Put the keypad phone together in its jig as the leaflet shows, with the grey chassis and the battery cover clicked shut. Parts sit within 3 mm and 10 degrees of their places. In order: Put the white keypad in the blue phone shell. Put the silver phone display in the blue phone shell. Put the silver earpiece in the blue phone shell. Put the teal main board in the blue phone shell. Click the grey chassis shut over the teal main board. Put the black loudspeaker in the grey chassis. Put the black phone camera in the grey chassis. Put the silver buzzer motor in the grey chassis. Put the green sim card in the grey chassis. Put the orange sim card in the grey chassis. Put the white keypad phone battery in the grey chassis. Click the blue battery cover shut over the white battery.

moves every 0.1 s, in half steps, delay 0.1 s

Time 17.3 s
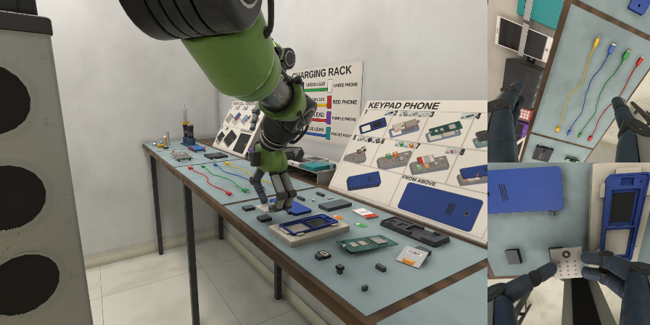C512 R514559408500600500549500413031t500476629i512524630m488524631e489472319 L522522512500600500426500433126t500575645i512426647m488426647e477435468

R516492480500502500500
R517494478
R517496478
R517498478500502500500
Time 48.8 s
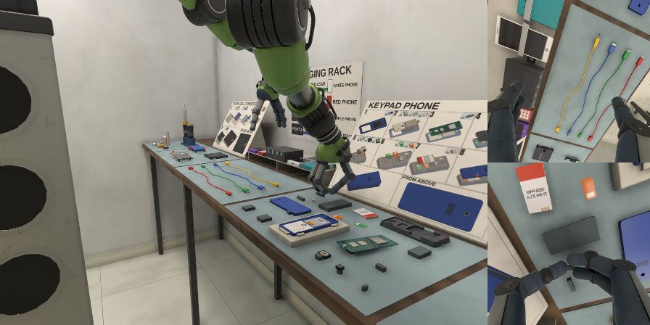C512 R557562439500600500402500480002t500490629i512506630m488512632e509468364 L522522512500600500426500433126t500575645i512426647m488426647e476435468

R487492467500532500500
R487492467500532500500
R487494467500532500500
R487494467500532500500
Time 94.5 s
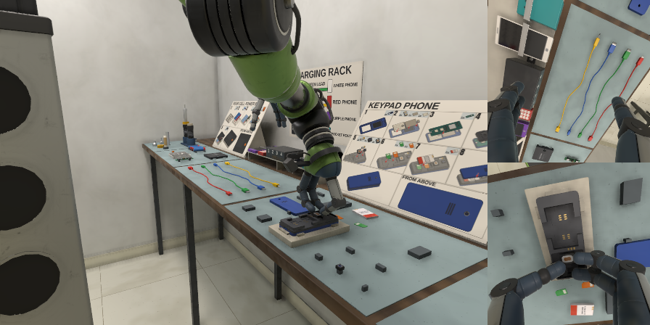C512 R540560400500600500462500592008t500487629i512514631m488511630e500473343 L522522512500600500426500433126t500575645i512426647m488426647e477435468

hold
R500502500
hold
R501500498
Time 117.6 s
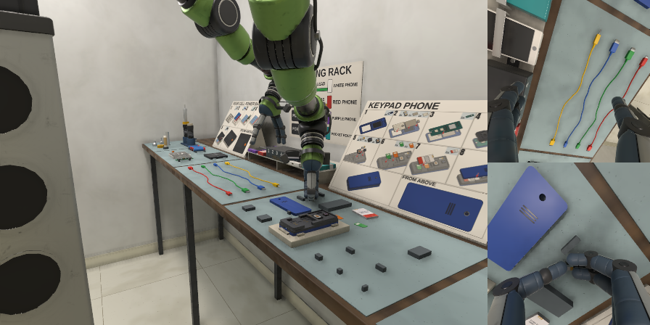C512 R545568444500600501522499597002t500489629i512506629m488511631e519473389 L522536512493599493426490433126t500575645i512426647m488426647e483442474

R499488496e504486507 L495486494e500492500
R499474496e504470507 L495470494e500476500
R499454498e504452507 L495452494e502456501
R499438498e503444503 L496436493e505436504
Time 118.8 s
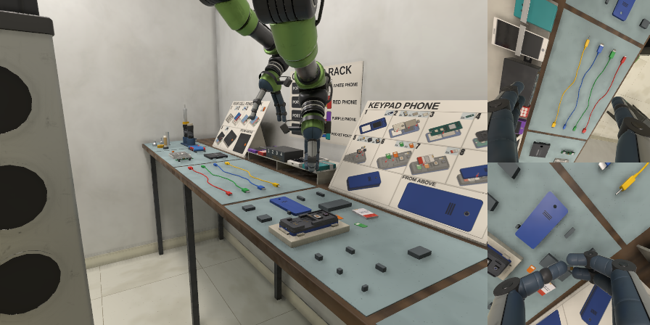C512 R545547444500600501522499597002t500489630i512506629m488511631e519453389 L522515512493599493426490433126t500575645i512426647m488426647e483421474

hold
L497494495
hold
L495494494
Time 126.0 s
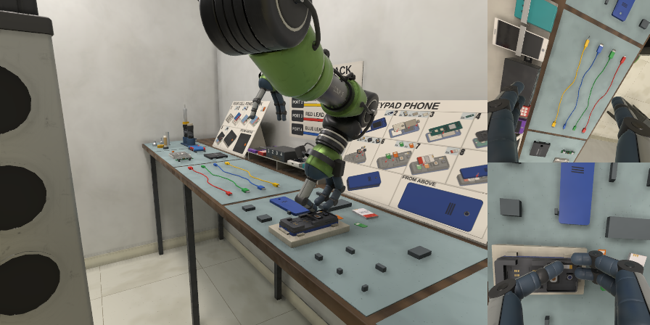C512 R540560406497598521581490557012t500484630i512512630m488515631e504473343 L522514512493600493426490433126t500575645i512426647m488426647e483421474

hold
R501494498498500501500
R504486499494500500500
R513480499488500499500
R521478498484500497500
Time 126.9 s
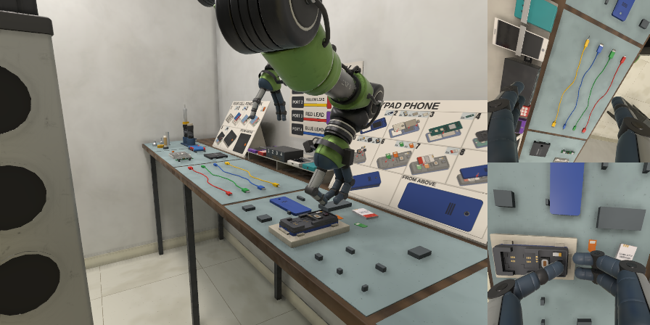C512 R547556406497600510582497557013t500484629i512514630m488515631e508472348 L522514512493600493426490433126t500575645i512426647m488426647e483421474

R557502489486500498500
R557506489488500499500
R553512490490500499500
R548520491
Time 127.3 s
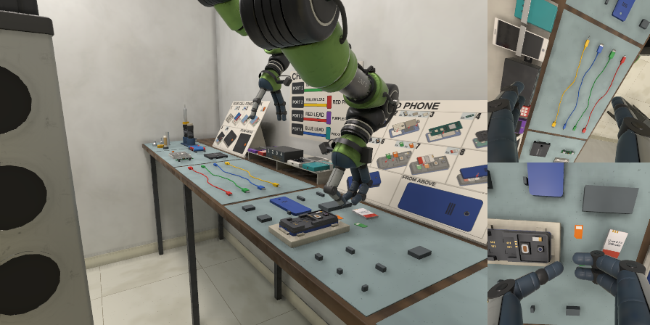C512 R556557404498600502582501557013t500484629i512514630m488515631e515469354 L522514512493600493426490433126t500575645i512426647m488426647e483421474

R537530494496500499500
R526536495
R516538496
R509534498
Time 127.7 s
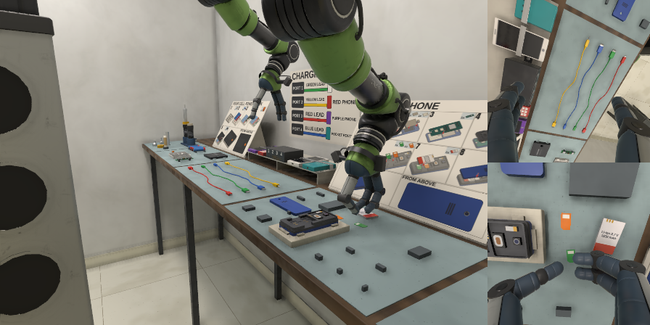C512 R563562403498600499582502557013t500484629i512514630m488515631e523466360 L522514512493600493426490433126t500575645i512426647m488426647e483421474

R503526497
R501518498
R501510498
hold
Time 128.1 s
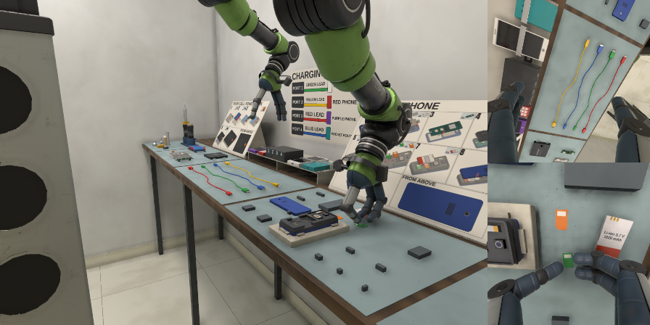C512 R564567403498600499582502557013t500484629i512514630m488515631e527463363 L522514512493600493426490433126t500575645i512426647m488426647e483421474

hold
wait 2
R498500499
hold
hold
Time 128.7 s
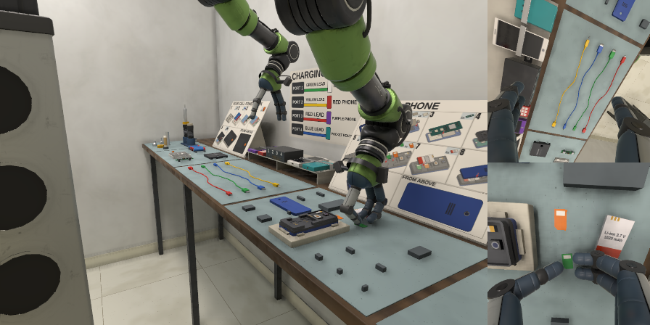C512 R564567403498600499582502557013t500484629i512514630m488515631e527463364 L522514512493600493426490433126t500575645i512426647m488426647e483421474

R497500497
R497500497
R497502497
hold
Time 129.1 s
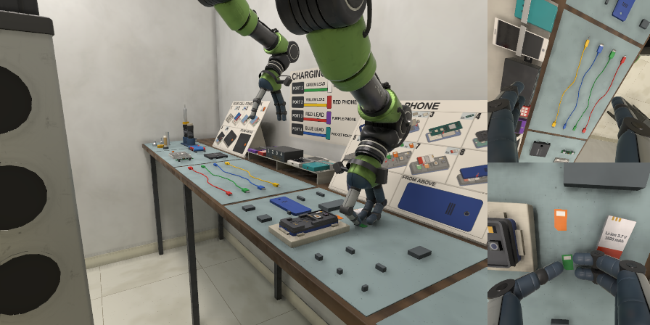C512 R564568403498600499582502557013t500484629i512514630m488515631e528463364 L522514512493600493426490433126t500575645i512426647m488426647e483421474

hold
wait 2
Rt500505500i500496501m500495500
hold
Rt500505500i500495500m500495500
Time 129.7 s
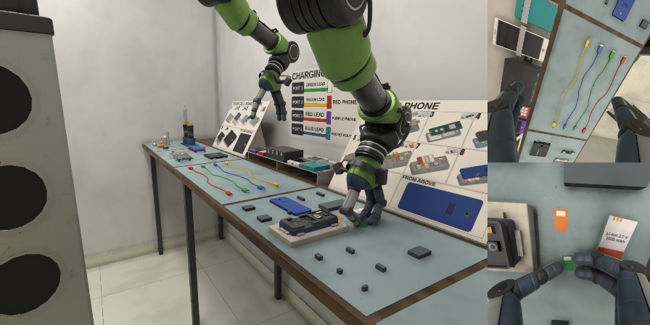C512 R564568403498600499582502557012t500485629i512513630m488514631e528462364 L522514512493600493426490433126t500575645i512426647m488426647e483421474

Rt500505500i500495500m500494500
Rt500505500i500495500m500495500
Rt500505500i500495500m500495500
R499500498t500502499i500498499m500498499
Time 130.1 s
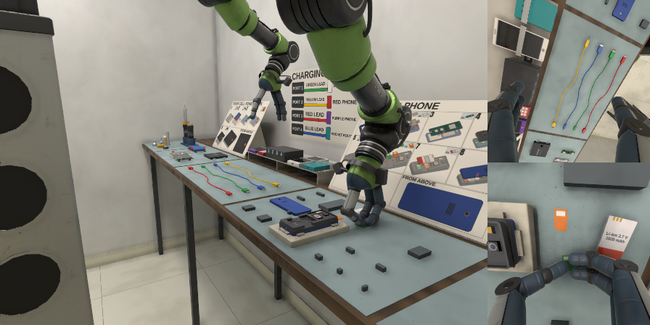C512 R564568403498600499582502557000t500491630i512508631m488508631e528462364 L522514512493600493426490433126t500575645i512426647m488426647e483421474

Rt500503498i500497498m500497498
R498502499t500503498i500497498m500497498
hold
R498500499t500501500i500499500m500499500
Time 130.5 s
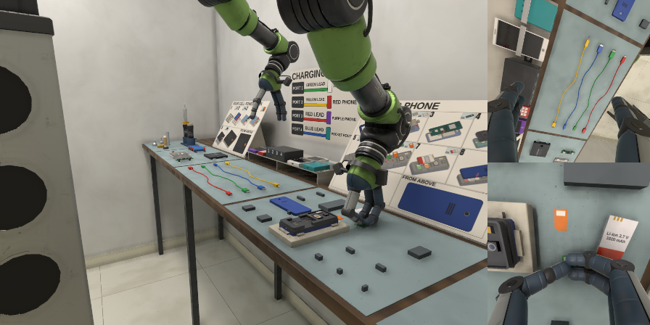C512 R564569403498600499582502557000t500495628i512505630m488505630e528462365 L522514512493600493426490433126t500575645i512426647m488426647e483421474

Rt500502499i500498499m500498499
hold
Ri500498499m500498499
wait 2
R499496498
R499494498
R499492498
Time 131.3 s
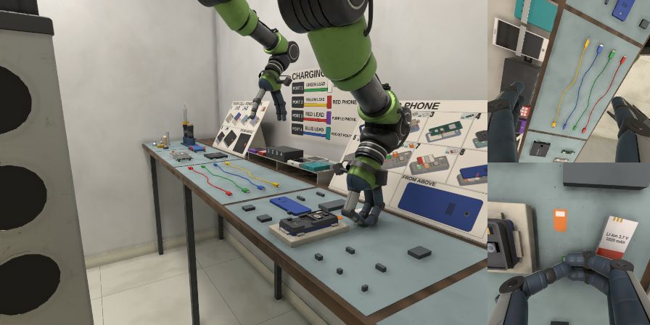C512 R564569403498600499582502557000t500495628i512504630m488504630e528462365 L522514512493600493426490433126t500575645i512426647m488426647e483421474

R499492498
hold
hold
hold
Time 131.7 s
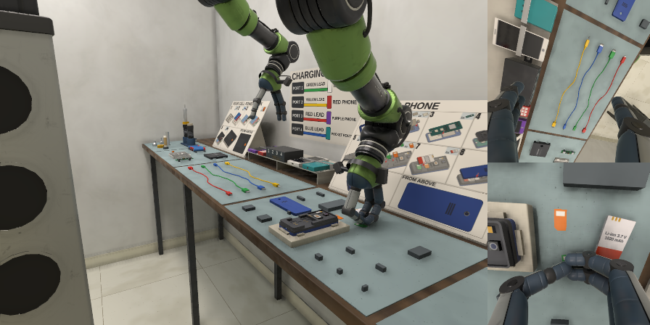C512 R564568403498600499582502557000t500495628i512504630m488504630e528463364 L522514512493600493426490433126t500575645i512426647m488426647e483421474

hold
Rt500499500i500501500m500501500
Rt500493501i500507501m500506501
Rt500490501i500510501m500510501
Rt500491501
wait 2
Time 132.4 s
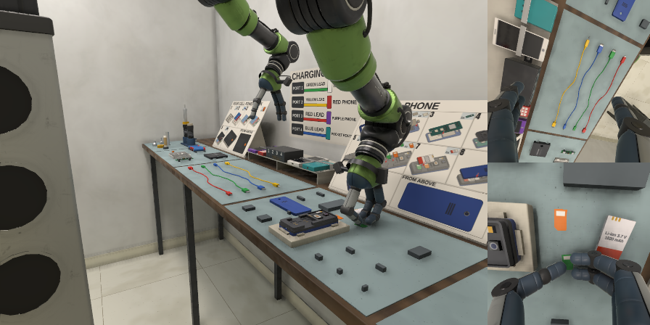C512 R564568403498600499582502557008t500487629i512512631m488512631e528463364 L522514512493600493426490433126t500575645i512426647m488426647e483421474

hold
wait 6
R499500498
R499502498
hold
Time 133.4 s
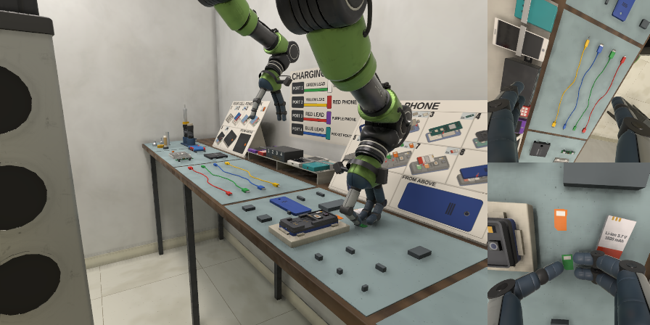C512 R564568403498600499582502557012t500485629i512514631m488514631e528463364 L522514512493600493426490433126t500575645i512426647m488426647e483421474

hold
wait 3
R498500499
hold
R498502499
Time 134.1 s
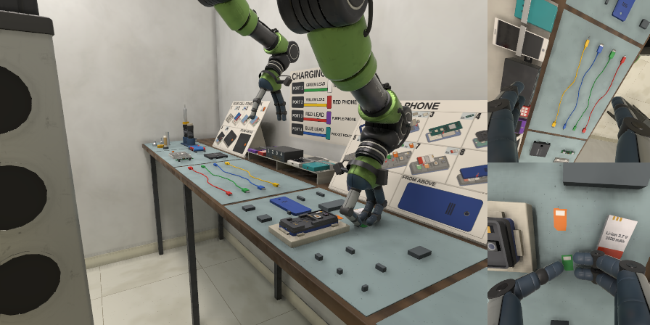C512 R564569403498600499582502557012t500485629i512514631m488514631e528462365 L522514512493600493426490433126t500575645i512426647m488426647e483421474

Ri500501500
R497500497
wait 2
Rt500499501
hold
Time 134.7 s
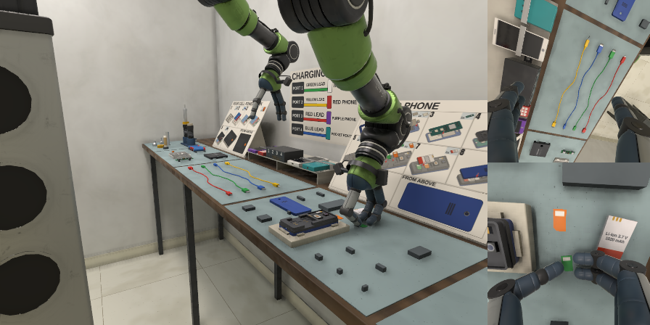C512 R564569403498600500582502557012t500485629i512514630m488514631e528462365 L522514512493600493426490433126t500575645i512426647m488426647e483421474

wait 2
Rt500504501i500496501m500495500
Ri500495500
Rt500505500m500495500
Rt500505500i500494500m500494500
R499500498t500505500i500495500m500495500
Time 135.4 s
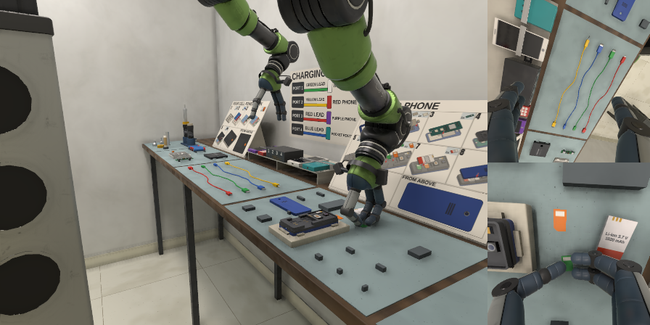C512 R564569403498600499582502557005t500488629i512511631m488510631e528462365 L522514512493600493426490433126t500575645i512426647m488426647e483421474

Rt500500501i500495500m500495500
Rt500501499i500500499m500500499
Rt500504498i500497498m500497498
hold
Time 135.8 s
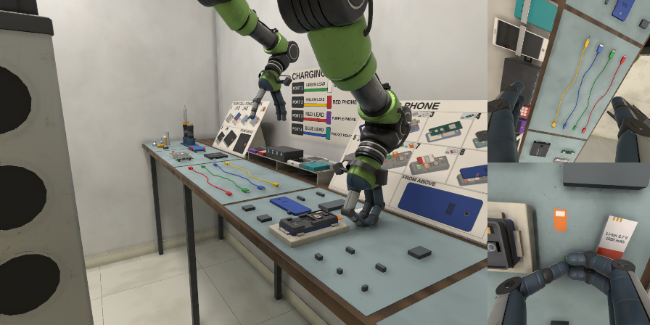C512 R564569403498600499582502557000t500491629i512506631m488505631e528462365 L522514512493600493426490433126t500575645i512426647m488426647e483421474

R499500498
hold
hold
hold
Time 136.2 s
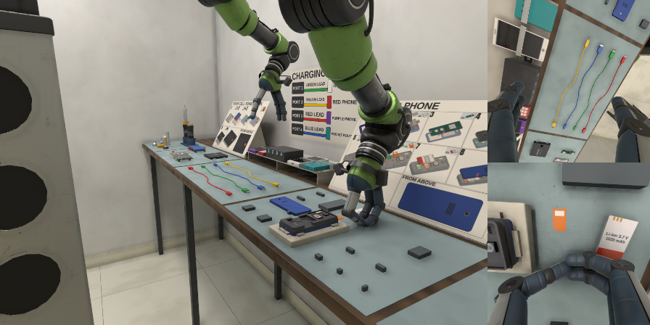C512 R564569403498600499582502557000t500494628i512504629m488504629e529462365 L522514512493600493426490433126t500575645i512426647m488426647e483421474

hold
R499500498499500502500
R499500498497500503500
hold
hold
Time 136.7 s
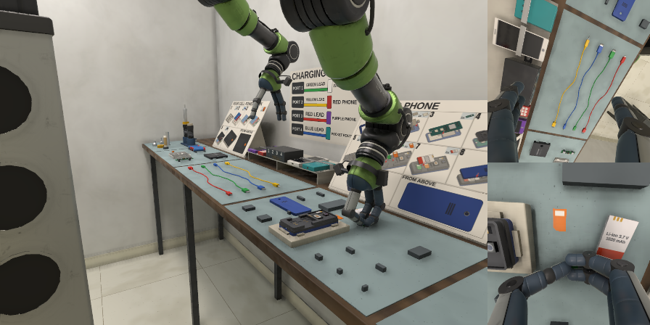C512 R564569403498600499582503557000t500494628i512504629m488504629e530461366 L522514512493600493426490433126t500575645i512426647m488426647e483421474

R499498496
R498498493
R499498489
R499500487
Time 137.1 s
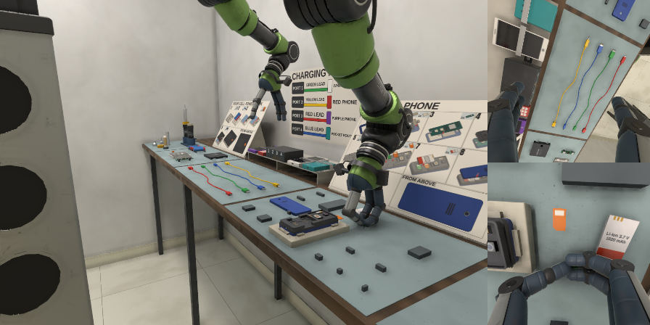C512 R564569403497600498582504557000t500494628i512504629m488504629e531460367 L522514512493600493426490433126t500575645i512426647m488426647e483421474

R501500488i500499500
R501498488
R501498488
R501500488
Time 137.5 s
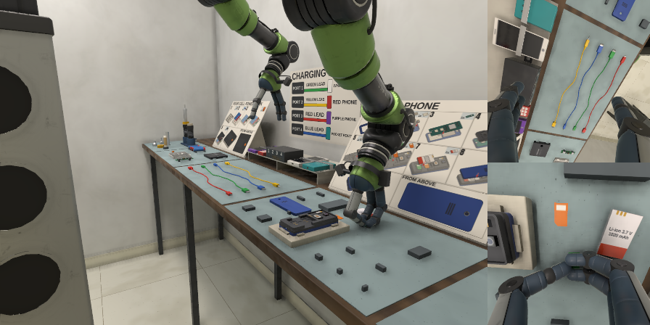C512 R564569401497600498582504557000t500495628i512504629m488504629e530461365 L522514512493600493426490433126t500575645i512426647m488426647e483421474

hold
Rt500500501i500500501m500499500
R497498495t500501500i500499500
hold
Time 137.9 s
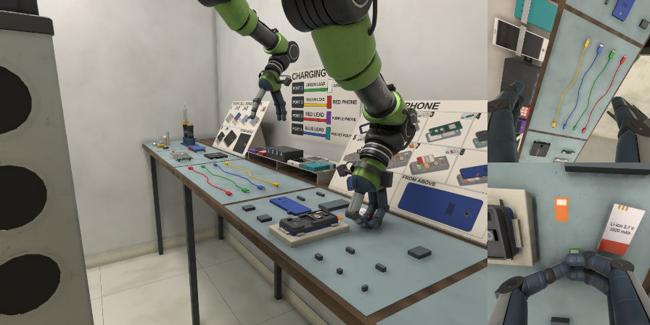C512 R565569400497600498582504557000t500495628i512504629m488504629e530462365 L522514512493600493426490433126t500575645i512426647m488426647e483421474

Rt500502499m500498499
Rt500501500i500499500m500499500
R499500498
hold
Rm500498500
Rt500502499m500498499
R499498498t500501499m500499499
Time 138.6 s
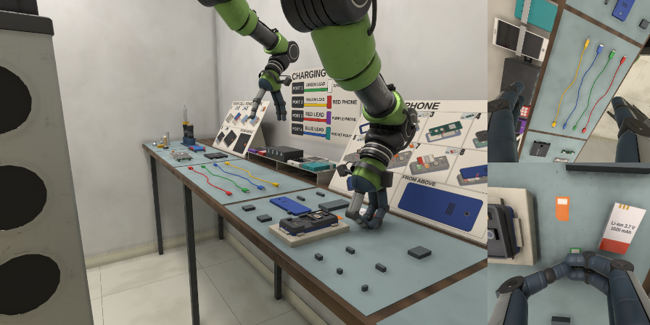C512 R565569400497600498582504557000t500495628i512504630m488504630e529462364 L522514512493600493426490433126t500575645i512426647m488426647e483421474

R499496498t500496501i500504501m500504500
R499492498500502500500t500491501i500509501m500509500
R500488500500506500500t500490501i500510501m500510501
R499488502500512500500i500508501
R500488506500518500500i500504500
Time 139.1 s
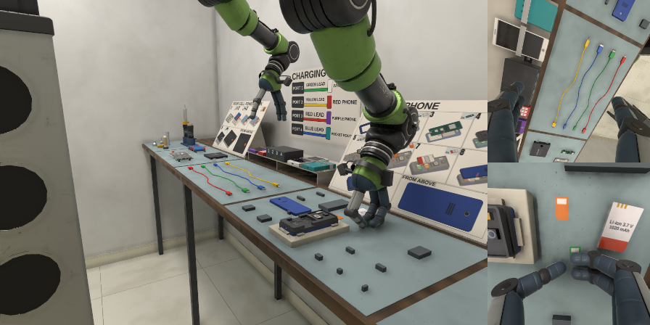C512 R565568400497600498583504556008t500486629i512512631m488512630e529462364 L522514512493600493426490433126t500575645i512426647m488426647e483421474

R502490509500522500500m500502500
R502492509500524500500
R504496509500526500500
R502498509500526500500
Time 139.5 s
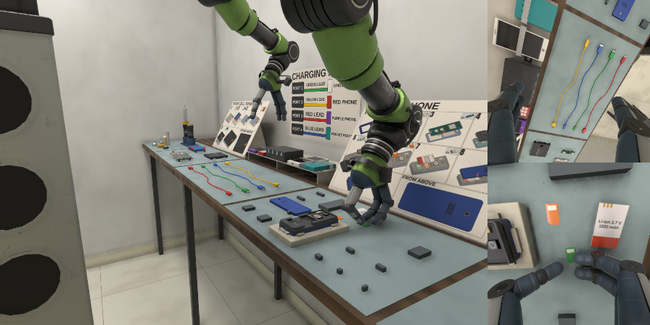C512 R565567402496600498589504545013t500484629i512514630m488514631e529462363 L522514512493600493426490433126t500575645i512426647m488426647e483421474

R502500509500524500500
R501502504500520500500
R501502502502514501500
R500502500
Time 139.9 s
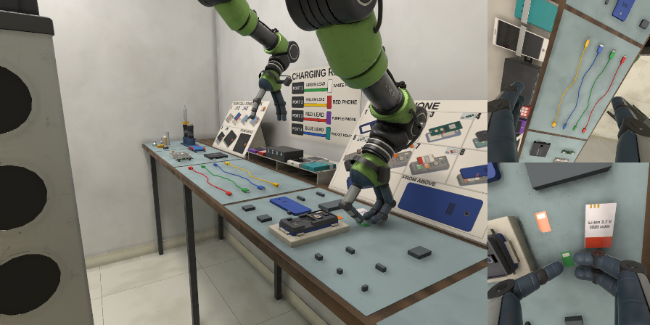C512 R566567403496600498594504533013t500484629i512514630m488514631e531461364 L522514512493600493426490433126t500575645i512426647m488426647e483421474

R499500502500504500500
R498500499500502500500
R498500499
hold
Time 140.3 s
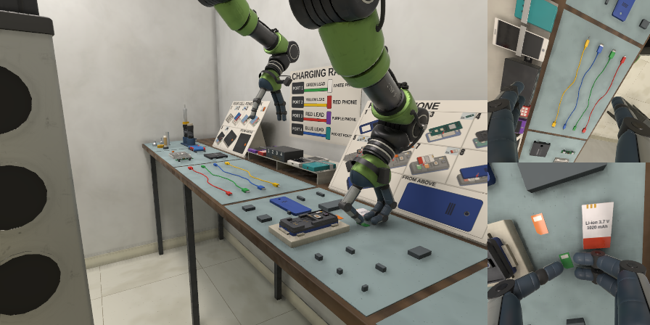C512 R566568403496600499595504530013t500484629i512514630m488514631e532461365 L522514512493600493426490433126t500575645i512426647m488426647e483421474

hold
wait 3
R497496497
hold
hold
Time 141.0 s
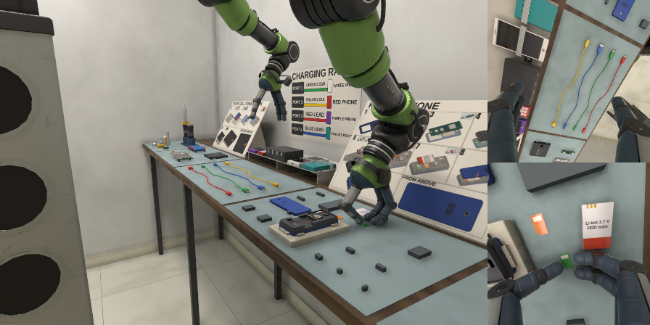C512 R566568403496600499595504530013t500484629i512514630m488514631e532460365 L522514512493600493426490433126t500575645i512426647m488426647e483421474

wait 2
R498498499
R498500499
R498502499499500502500
R496504499
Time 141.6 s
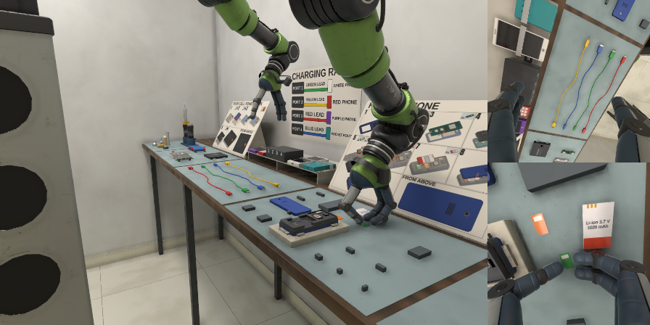C512 R566568403496600499595504530013t500484629i512514630m488514631e532460365 L522514512493600493426490433126t500575645i512426647m488426647e483421474

hold
R496502499
hold
hold
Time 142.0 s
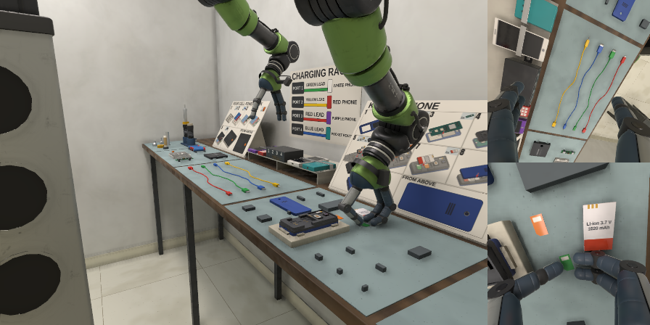C512 R566569404495600498595505530013t500484629i512514630m488514630e534459366 L522514512493600493426490433126t500575645i512426647m488426647e483421474

R497500497
Rt500500501i500501501
Rm500501501
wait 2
R497498497
Ri500501501
